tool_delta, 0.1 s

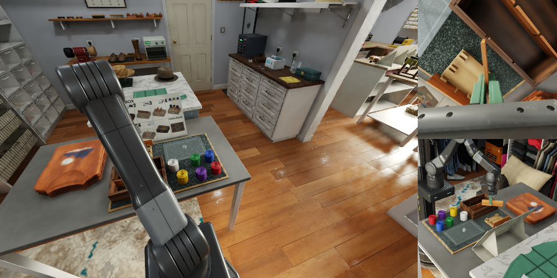R -397 577 612, 0 100 1, -39 0 -92, 5. Base. Camera 728, 0 65 76, 100 0 0

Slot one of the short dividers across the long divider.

R511522500500500517495 B500500500
